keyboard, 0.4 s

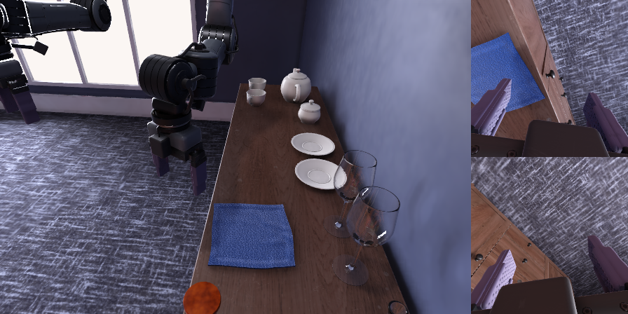R -504 285 600, 0 100 0, -82 0 58, 94. L -111 360 448, 0 100 0, -82 0 58, 94. Base. Camera 1327, 0 56 83, 100 -1 0

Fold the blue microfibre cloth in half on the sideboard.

B 5 -2 -2.0
